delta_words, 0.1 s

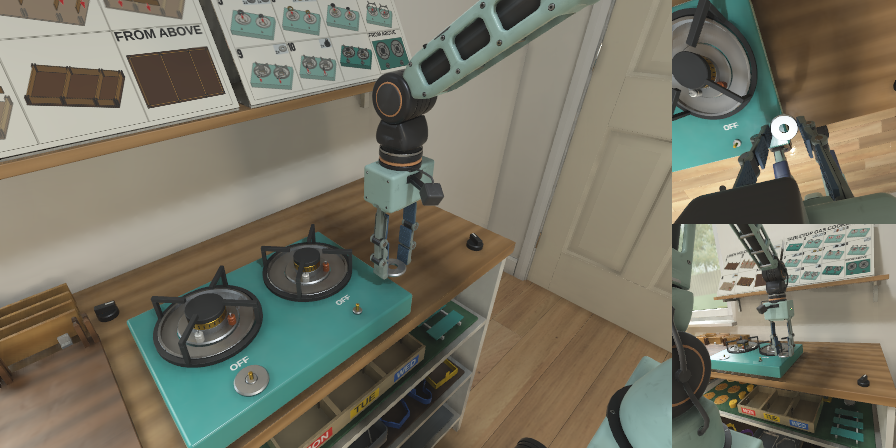R 91 408 530, 0 100 1, 77 -1 64, 46. Base. Camera 1291, -1 53 85, 100 2 0

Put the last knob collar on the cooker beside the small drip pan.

R left 32 up 1 near 39 tipaway 0 close 10 B500500500
